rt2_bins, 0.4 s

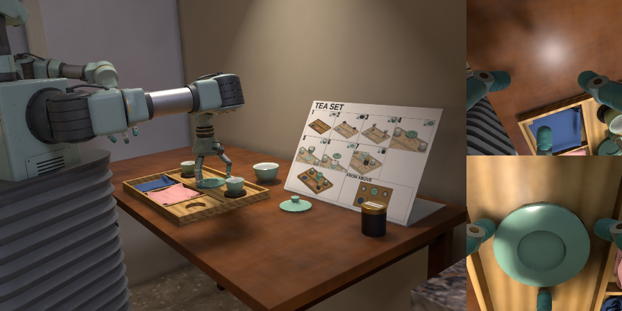R 547 -189 29, 0 0 -100, -58 81 0, 106, tips 0 -61 146, 53 31 147, -53 31 146. L 545 179 158, 16 -7 -98, 97 -15 17, 75, tips 0 45 146, 39 -23 146, -39 -23 146. Base. Camera -536 -987 442, 82 52 -24, 52 -85 -7

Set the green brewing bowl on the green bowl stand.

0 129 128 156 128 128 128 67 128 128 128 127 127 128 128 128 128 128 128 128 128 128 128 119 128 128 128 128 128 128 128 128 128 128 128 128
